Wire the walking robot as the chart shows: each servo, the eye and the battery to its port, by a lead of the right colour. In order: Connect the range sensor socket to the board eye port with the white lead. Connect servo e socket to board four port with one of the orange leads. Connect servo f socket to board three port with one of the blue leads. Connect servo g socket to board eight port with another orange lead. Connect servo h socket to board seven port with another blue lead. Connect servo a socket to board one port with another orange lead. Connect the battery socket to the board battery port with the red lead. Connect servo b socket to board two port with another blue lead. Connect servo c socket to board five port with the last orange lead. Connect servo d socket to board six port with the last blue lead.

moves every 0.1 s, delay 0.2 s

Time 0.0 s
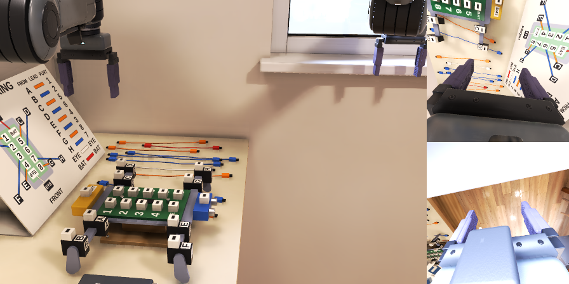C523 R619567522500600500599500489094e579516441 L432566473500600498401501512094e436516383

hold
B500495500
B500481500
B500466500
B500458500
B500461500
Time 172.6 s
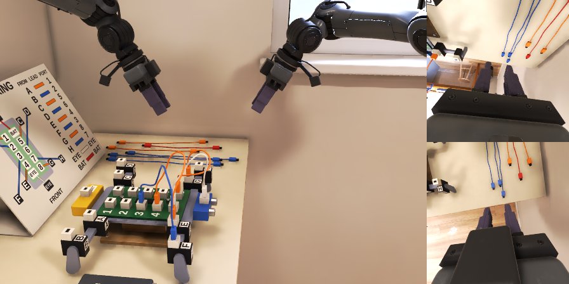C523 R526587515451587506511500599029e604526449 L467586508548587494513500599029e391495456

hold
hold
hold
hold
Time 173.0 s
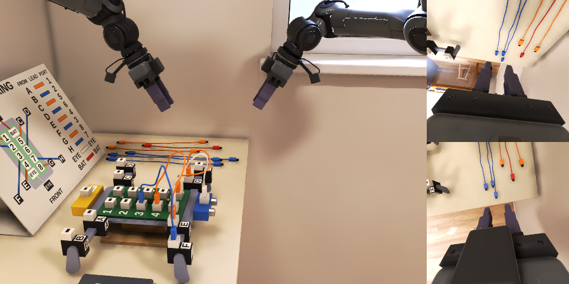C523 R527587520451587506511500599029e606526457 L468586513548587494513500599029e393495464

hold
hold
hold
L497502500500500501500
R499501499500500500504 L492506501500500503500
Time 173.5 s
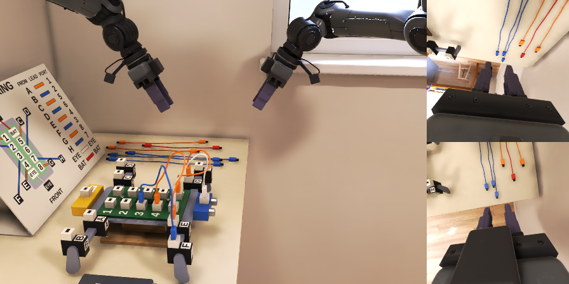C523 R527587520451587506511500599029e606526456 L468586513548587494513500599029e393495463

R499502498 L485511502501500506500
R499503498 L480516502501500508500
R499504497 L476519503501500510500
R498505497500500500497 L474520504501500512503
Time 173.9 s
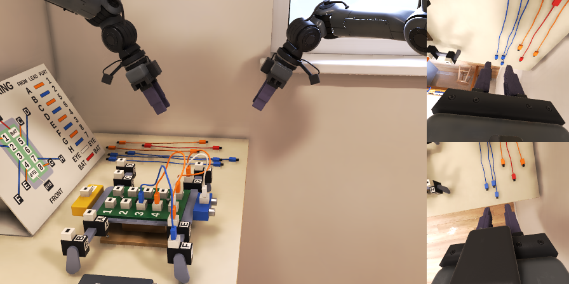C523 R527587519451587506511500599029e605526456 L464589513544590495513500599029e393495464

R498504497 L476518503501500512500
R499504497 L480515503501500512500
R499504496 L483512503502500512500
R499504496 L485510502502500512495
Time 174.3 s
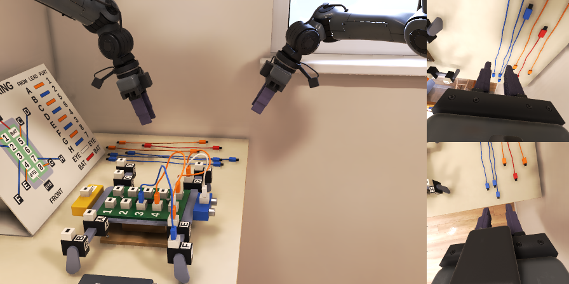C523 R526589518451587506511500599029e605527455 L453597515529596496513501599029e394497465

R498504497 L486510501501500512500
R498504497 L488509502501500512500
R498504497 L488508502502500512505
R499505497 L488507501502500512500
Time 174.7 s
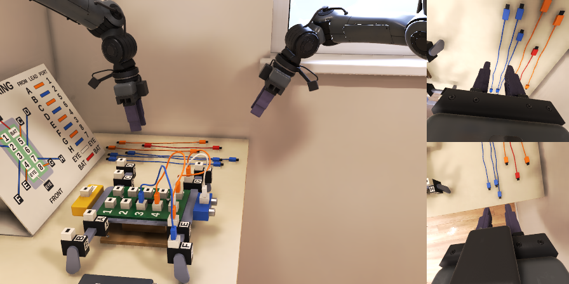C523 R525591516451587506511500599030e605527454 L446602515512599498513501599032e396498467

R499505497 L489506501501500512500
R499504497 L490506502501500512500
R498504497 L490506502502500512500
R498505496500500500504 L490506501502500513503
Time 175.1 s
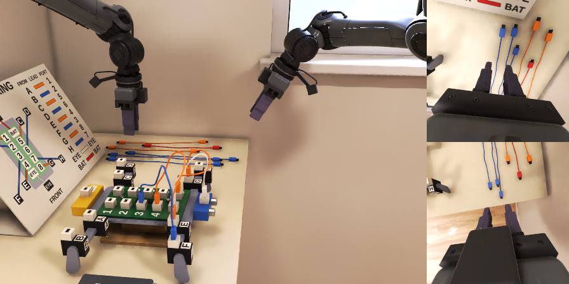C523 R525593515451587505511500599030e605528453 L441605516493600500513501599027e399500469

R498505496 L491506500501500513500
R499504497 L492505501501500512500
R498503497 L492505501502500512500
R498504497500500500497 L492505501502500512495
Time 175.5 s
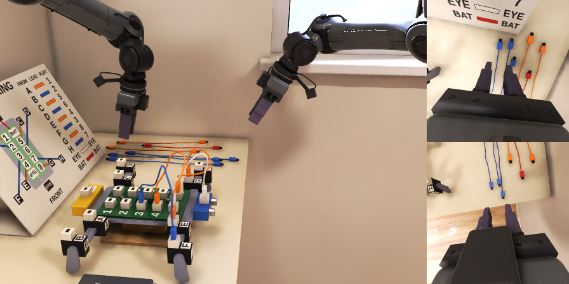C523 R524595514451587506511500599030e605529451 L437608517475597502512501599027e404504473

R499504497 L493505500501500512500
R499504497 L493505501501500512500
R499504497500500500507 L493506501502500512505
R498504496 L494505500502500512500
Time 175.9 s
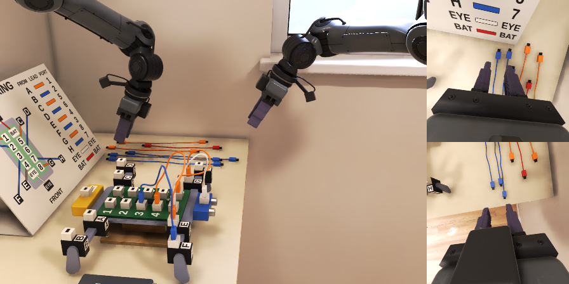C523 R523597512451587505511500599034e605529450 L433610517458591504512501599030e411507476

R498504496 L495504500501500512500
R499504497 L494504501501500512500
R499505497 L494504501502500512500
R498505496 L495504500502500512500
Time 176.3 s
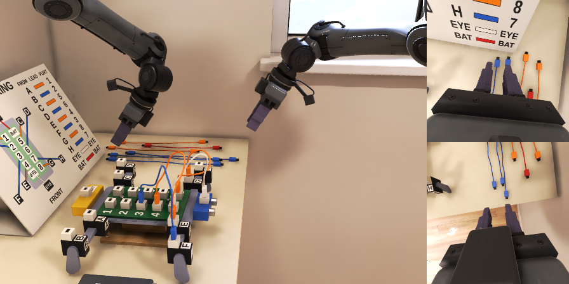C523 R522599511451587505511500599031e604530449 L430613517442581506512501599025e419512479

R498504496 L496503500501500512500
R499504497 L496503501501500512500
R499504497 L496503501501500511500
R499503497 L497503500502500509500
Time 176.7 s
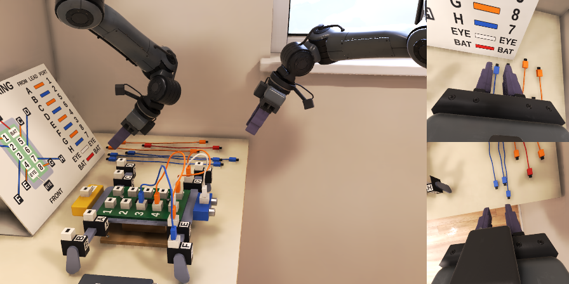C523 R522601509451587505511500599031e604530448 L428614518428569508512501599025e430516481

R499502498 L498502500501500506500
R499501499 L499501500500500504500
hold
L500500500
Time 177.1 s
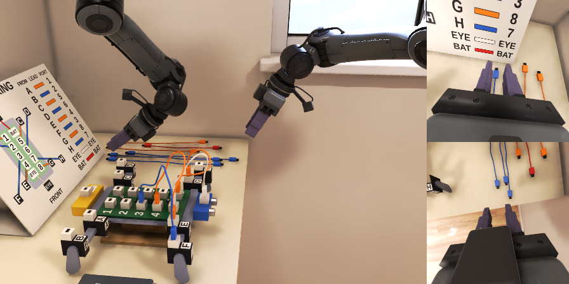C523 R521602508451587505511500599031e604531447 L426616518420559509511501599025e438519481

hold
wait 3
R500501499
L500500499
R500500499
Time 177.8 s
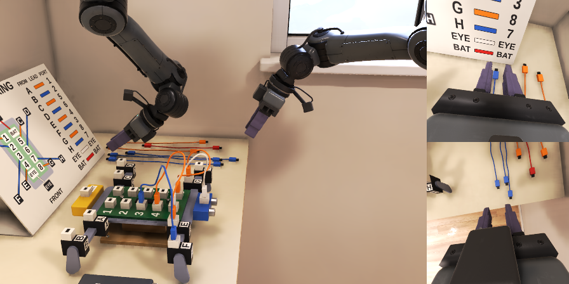C523 R521602508451587505511500599031e604531447 L426616518419558509512501599025e440520482

hold
hold
L499501500501500501500
L498503500501500502500e503503497
L498505500500500504500
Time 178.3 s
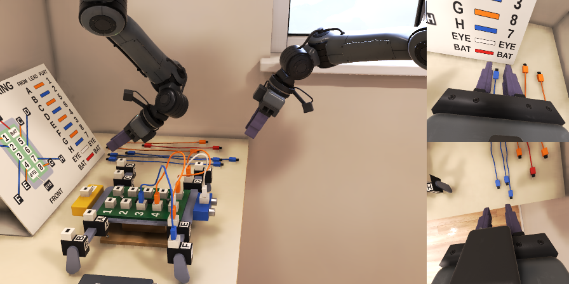C523 R521602508451587505511500599031e604531447 L426616518419558509512501599025e440520481

L498506500500500505503
L499508501501500504500
L498509500501499504500
L499510500500499504500
